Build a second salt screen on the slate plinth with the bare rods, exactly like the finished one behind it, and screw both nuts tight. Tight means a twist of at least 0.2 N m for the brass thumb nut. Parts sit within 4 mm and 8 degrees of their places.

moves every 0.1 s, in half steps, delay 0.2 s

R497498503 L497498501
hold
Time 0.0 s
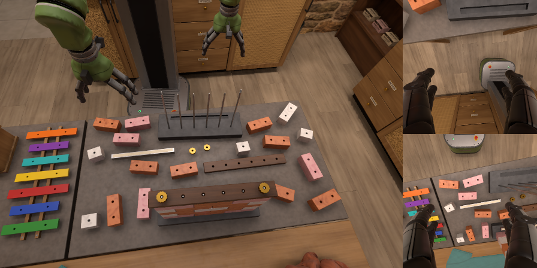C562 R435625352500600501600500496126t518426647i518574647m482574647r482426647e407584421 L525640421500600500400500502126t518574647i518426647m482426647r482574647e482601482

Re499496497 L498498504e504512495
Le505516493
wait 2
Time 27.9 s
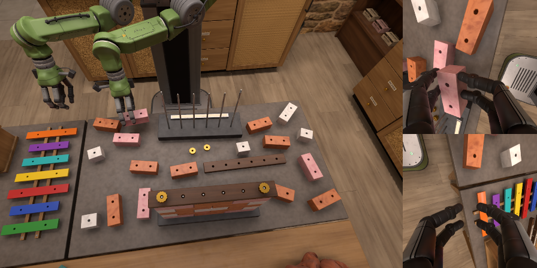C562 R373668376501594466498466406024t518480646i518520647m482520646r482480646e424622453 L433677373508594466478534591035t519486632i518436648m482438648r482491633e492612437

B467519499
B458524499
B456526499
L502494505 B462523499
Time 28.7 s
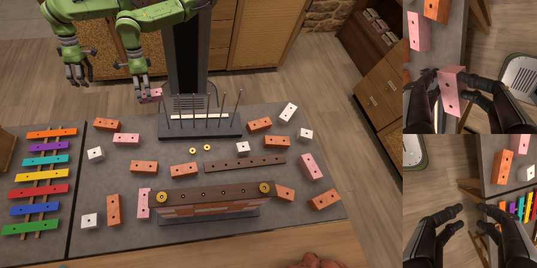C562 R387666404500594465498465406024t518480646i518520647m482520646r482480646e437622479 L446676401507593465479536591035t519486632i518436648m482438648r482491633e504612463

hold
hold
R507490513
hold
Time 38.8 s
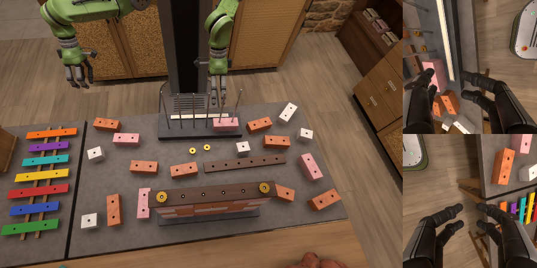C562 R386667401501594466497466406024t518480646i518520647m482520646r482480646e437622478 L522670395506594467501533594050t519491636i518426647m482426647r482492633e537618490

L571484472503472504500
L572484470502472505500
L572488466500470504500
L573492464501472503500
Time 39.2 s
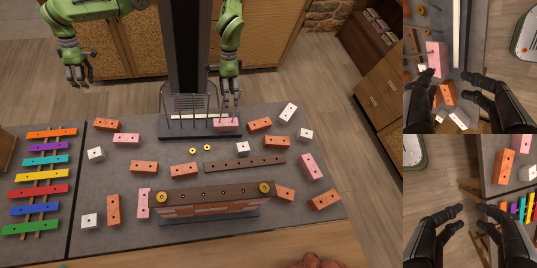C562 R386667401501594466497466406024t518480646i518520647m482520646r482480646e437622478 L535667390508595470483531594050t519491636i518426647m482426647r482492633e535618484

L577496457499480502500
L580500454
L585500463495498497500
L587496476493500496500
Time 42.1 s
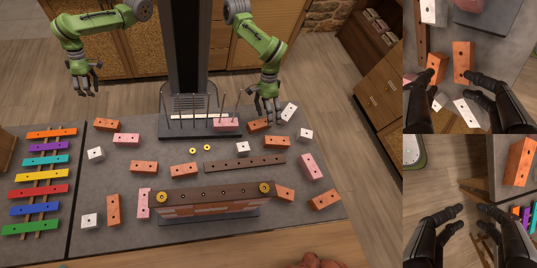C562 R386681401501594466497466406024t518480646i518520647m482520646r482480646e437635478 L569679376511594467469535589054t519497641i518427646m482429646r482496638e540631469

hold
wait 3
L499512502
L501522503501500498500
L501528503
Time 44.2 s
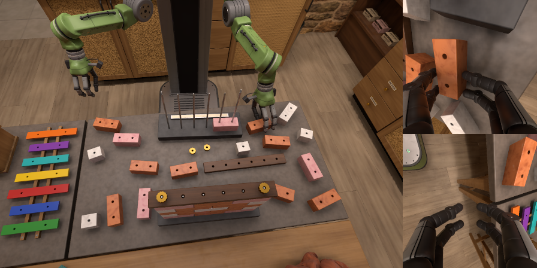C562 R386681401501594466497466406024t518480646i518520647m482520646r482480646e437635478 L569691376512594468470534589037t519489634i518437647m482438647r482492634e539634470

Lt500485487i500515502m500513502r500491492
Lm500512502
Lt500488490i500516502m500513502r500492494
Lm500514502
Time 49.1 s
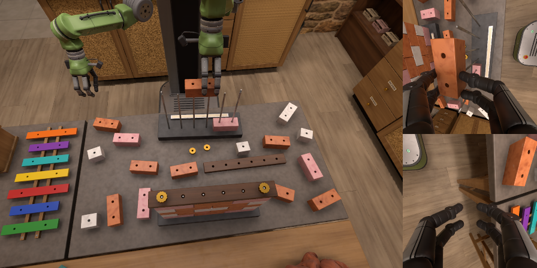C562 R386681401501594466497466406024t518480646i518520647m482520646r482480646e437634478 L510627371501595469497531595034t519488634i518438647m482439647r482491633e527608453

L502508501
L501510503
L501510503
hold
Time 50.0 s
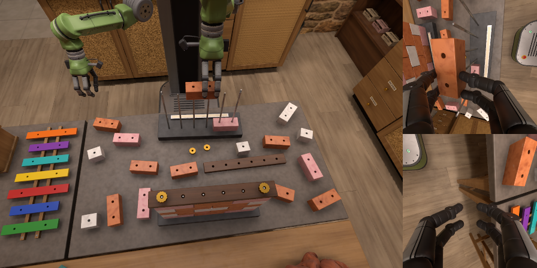C562 R386681401501594466497466406024t518480646i518520647m482520646r482480646e437634478 L510630370501595470497530595034t519488634i518438647m482439647r482491633e527609453

L503532504
L501540503
L502564505
L503588506
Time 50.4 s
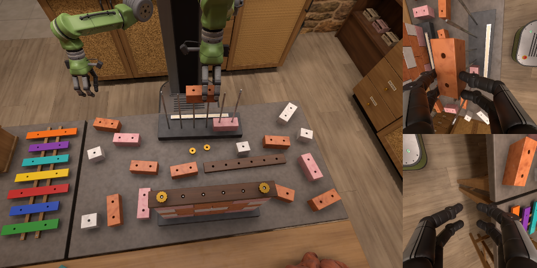C562 R386681401501594466497466406024t518480646i518520647m482520646r482480646e437634478 L511636370500595470497530595034t519488634i518438647m482439647r482491633e528613455

L504602505
L503604504
L502604505
L500602504
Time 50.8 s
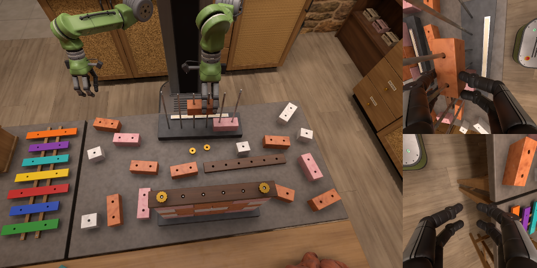C562 R386681401501594466497466406024t518480646i518520647m482520646r482480646e437634478 L511657371500595470497530595034t519488634i518437647m482439647r482491633e529622460

L500590504
L500570504
L500548504
L499532502
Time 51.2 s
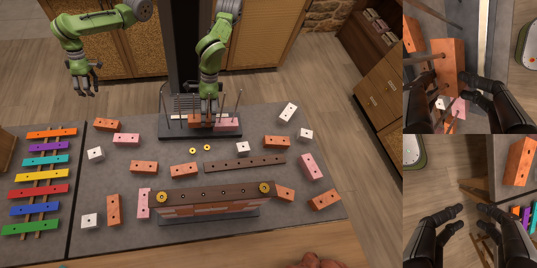C562 R386681401501594466497466406024t518480646i518520647m482520646r482480646e437634478 L511677371500595470497530595034t519487634i518437647m482439647r482490632e530628463

L499518502
L499508502
L501502503
hold
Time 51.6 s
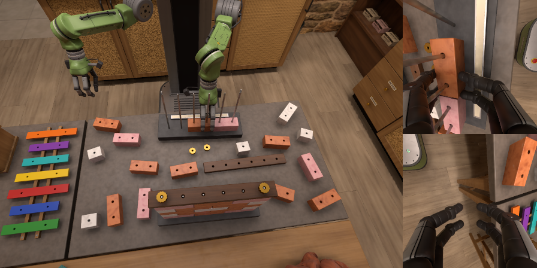C562 R386681401501594466497466406024t518480646i518520647m482520646r482480646e437634478 L511682371500595470497530595034t519487633i518437647m482439647r482490632e530630463

hold
Lt500509506i500503502m500502502r500500501
Lt500514510i500505503m500505503
Lt500518512
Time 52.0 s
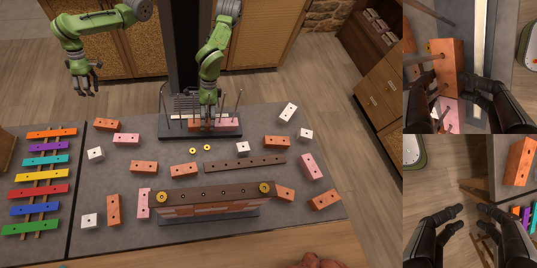C562 R386681401501594466497466406024t518480646i518520647m482520646r482480646e437634478 L511682371500595469497531595035t519488634i518436647m482438648r482490632e530630464

Lt500507505i500505503m500505503r500499499
Lt500495497i500505503
Lt500490492i500504502m500504502r500497496
hold
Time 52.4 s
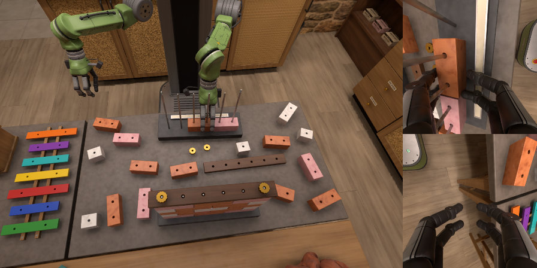C562 R386681401501594466497466406024t518480646i518520647m482520646r482480646e437634478 L510682370500595469497531595047t519499642i518436649m482437650r482492633e530630464

hold
hold
L501488503
L502472505
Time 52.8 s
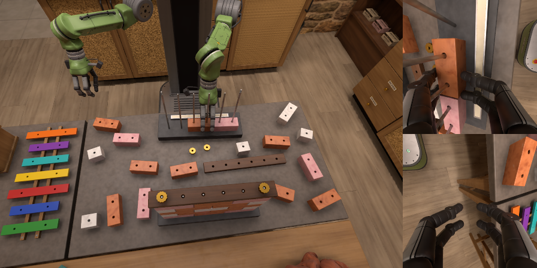C562 R386681401501594466497466406024t518480646i518520647m482520646r482480646e437634478 L510682371500595469497531595039t519491635i518436649m482436650r482491631e530630464

L500458504
L499456506i500488496m500488496r500499501
L499466511m500486496r500501503
L501478516
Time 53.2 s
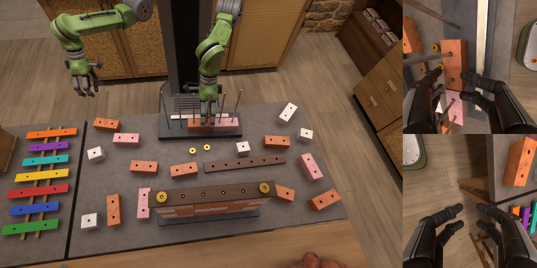C562 R386681401501594466497466406024t518480646i518520647m482520646r482480646e437634478 L510675371500595469497531595037t519490635i518437650m482438650r482489630e530628464

L500486534i500496499r500501501
Re500498500 L499490554r500501500e508508540
L496494572e513508557
L496496581e516506565
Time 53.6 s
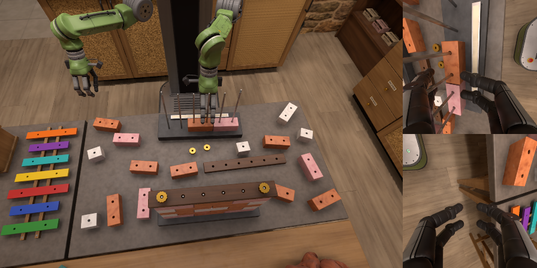C562 R386681401501594466498466406024t518480646i518520647m482520646r482480646e437634478 L510671378500595469497531595049t519490635i518426647m482426647r482491633e531628469

L498496578
L497496566
L498498538503500499500
L500500513
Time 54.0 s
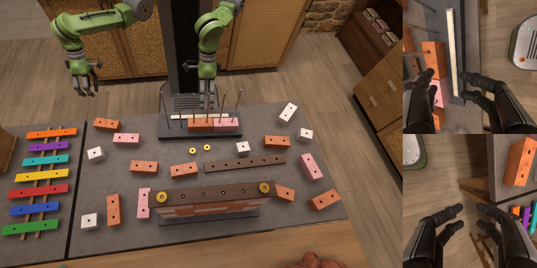C562 R386681401501594466497466406024t518480646i518520647m482520646r482480646e437634478 L509670394500595469497531595048t519490635i518426647m482426647r482491633e535629483

hold
hold
hold
hold
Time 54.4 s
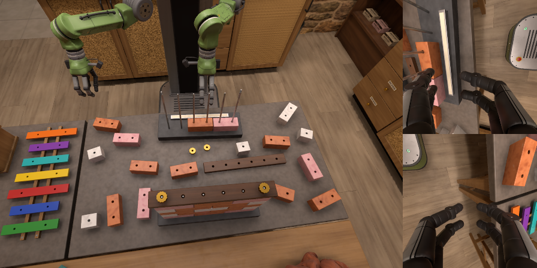C562 R386681401501594466497466406024t518480646i518520647m482520646r482480646e437634478 L509670395500595470497530595048t519490635i518426647m482426647r482491633e536629484

R506480480e489502487 L509462496
R511464454497500501500e480502474 L517426489
R519470424 L522404484497502501500
R531486410497500501500 L525396482
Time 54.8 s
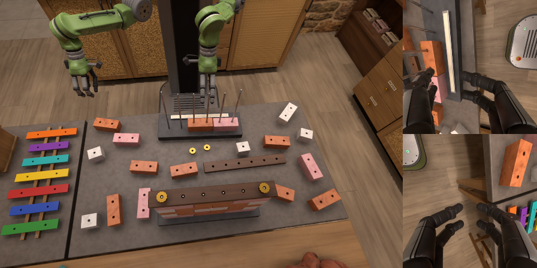C562 R387677396500594465497465406024t518480646i518520647m482520646r482480646e435634476 L511662394500595470497530595048t519490635i518426647m482426647r482491633e535626482

R549494411 L531394480500502500500
R566496422 L537396477501502498500
R578496437 L547402470500502500500e495458450
R588496449 L561412466498502499500e501468442
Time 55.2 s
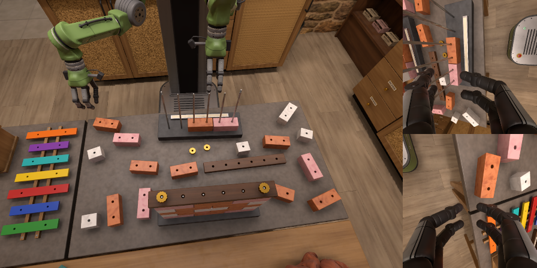C562 R396675377500594465498465406024t518480646i518520647m482520646r482480646e431633466 L517640389499595469499531595048t519490635i518426647m482426647r482491633e533617475

R594496454e506498492 L577434461498502499500e509472444
R597498454e512502477 L587454455e516476448
R597498454 L594476450498502499500
R595500457501498498500 L598494447
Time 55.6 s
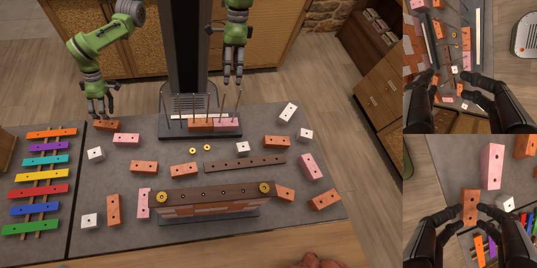C562 R415675366499593464498464407024t518480646i518520647m482520646r482480646e433632462 L532626381498595468500532595048t519490635i518426647m482426647r482491633e535611463

R588500461 L598514447498502499500
R578502467501500498500 L594532450
R554510479 L587548455496502498500
R530518491 L578562459
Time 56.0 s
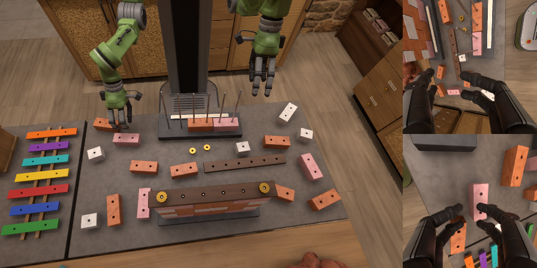C562 R434676357500594466498466406024t518480646i518520647m482520646r482480646e436631454 L553628369497595468502532595048t519490635i518426647m482426647r482491633e542610452

R513514498 L565578466496502498500
R502504501500498500500 L552592473
L542602479496502498500
L534608482
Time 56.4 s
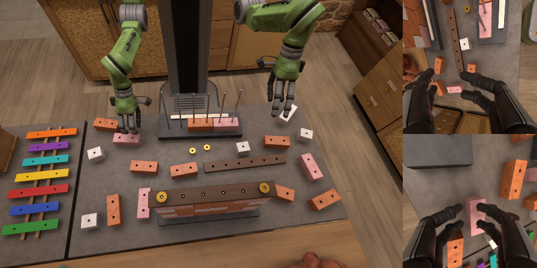C562 R439678355500594466498466406024t518480646i518520647m482520646r482480646e437631453 L568644360497595468504532595048t519490635i518426647m482426647r482491633e547617447

L526610484496502498500
R500498500 L518608487
L515600490
R499498502 L511584492
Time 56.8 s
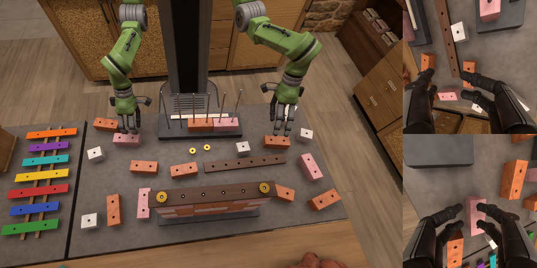C562 R438678355500594466498466406024t518480646i518520647m482520646r482480646e437631453 L574667356496594467505533594048t519490635i518426647m482426647r482491633e549624447

L506550497
L500518500497500496500
L497502501
L496500503498500499500
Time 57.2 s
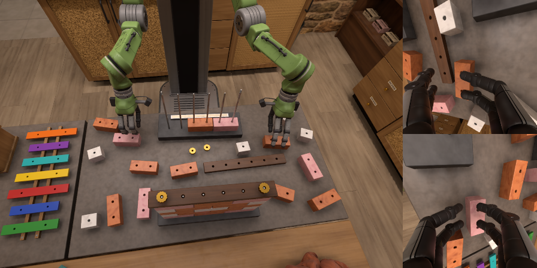C562 R439678355500594466498466406024t518480646i518520647m482520646r482480646e437631453 L576678355497594467505533594048t519490635i518426647m482426647r482491633e550627447

hold
hold
L496500503
L496500503
hold
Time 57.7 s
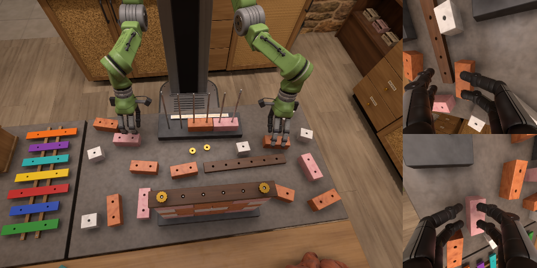C562 R438678355500594466498466406024t518480646i518520647m482520646r482480646e437631453 L576679355497594466505534594048t519490635i518426647m482426647r482491633e549627447

hold
Rt500517497i500512500m500513501r500512497
Rt500519496i500516503m500516503r500514496
Rt500518495i500516502m500516502r500514495
Ri500517501m500517501r500513495
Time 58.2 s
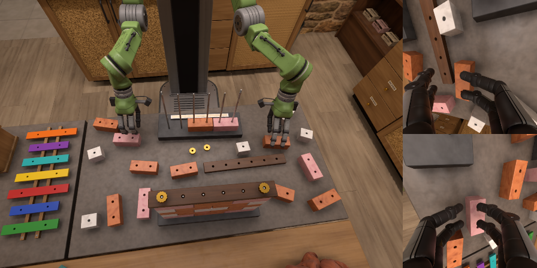C562 R438678355500594466498466406020t518489645i518526647m482526647r482485645e437631453 L576679355497594466505534594048t519490635i518426647m482426647r482491633e549627448

Ri500517500m500517500r500510496
Ri500517499m500517499
Ri500517498m500516498
Ri500514498m500513498
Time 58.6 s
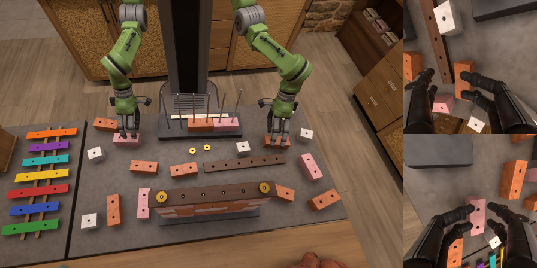C562 R438678355500594466498466406029t518502641i518547649m482547649r482500640e437631453 L576679355497594466505534594048t519490635i518426647m482426647r482491633e549627448

Ri500510499m500510499
Ri500507499m500507499
Ri500506500m500506500
Ri500505500m500505500
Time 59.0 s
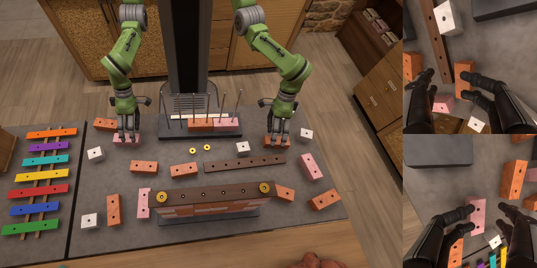C562 R438678355500594466498466406045t518502641i518563647m482563647r482502639e437631453 L576679355497594466505534594048t519490635i518426647m482426647r482491633e549627448

Ri500503500
hold
hold
R498500504
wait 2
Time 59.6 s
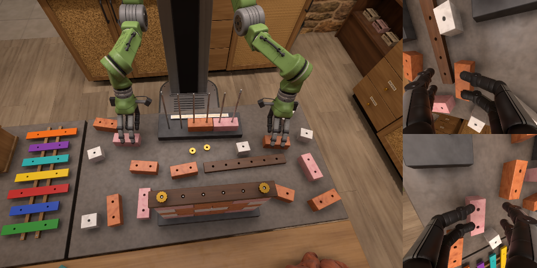C562 R438678356500594466498466406051t518502641i518569647m482569647r482502639e437631453 L576679355497594466505534594048t519490635i518426647m482426647r482491633e549627448

hold
R499510502
R498522504
R498528504
R500530504
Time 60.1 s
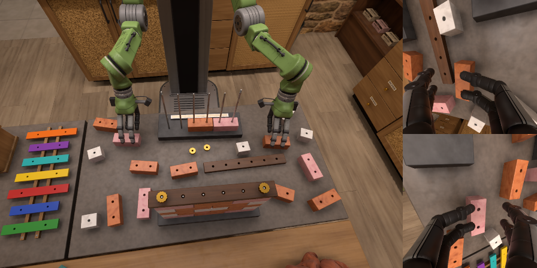C562 R438680356500594466498466406051t518502641i518569647m482569647r482502639e437632453 L576679355497594466505534594048t519490635i518426647m482426647r482491633e549627448

R500532504
R500534504
R499526502498500499500
R499516502
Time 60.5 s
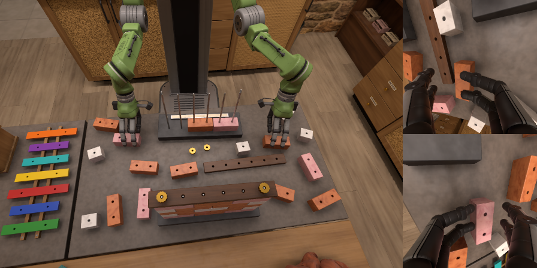C562 R438687356500594466498466406051t518502641i518569647m482569647r482502639e437633454 L576679355497594466505534594048t519490635i518426647m482426647r482491633e549627448

R499506502
hold
hold
hold
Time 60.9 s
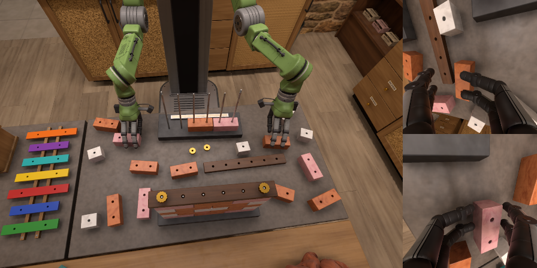C562 R438690356500594466498466406051t518502641i518569647m482569647r482502639e437634455 L576679355497594466505534594048t519490635i518426647m482426647r482491633e549627448

Rt500515488i500493501m500493501r500509493
Rt500517486i500485503m500485503r500510493
Ri500485503m500485503r500509493
Rt500508493i500485503m500485503r500505495
Rt500511491r500507494
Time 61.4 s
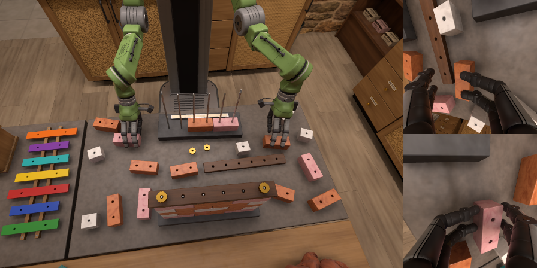C562 R438690356500594466498466406036t518512633i518564648m482563648r482509634e437634455 L576679355497594466505534594048t519490635i518426647m482426647r482491633e549627448

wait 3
Rr500506495
hold
hold
R499490502
R499480502
R499466502
R499454502
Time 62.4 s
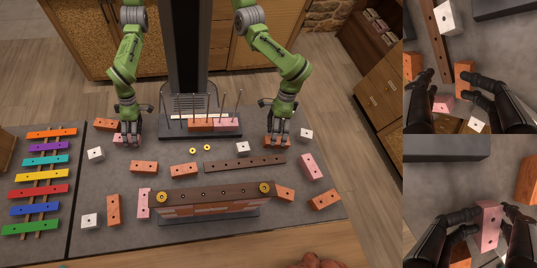C562 R438690356500594466498466406035t519513633i518564648m482562648r482510633e437633455 L576679355497594466505534594048t519490635i518426647m482426647r482491633e549627448

R501444503
R500440500
R500460500
hold
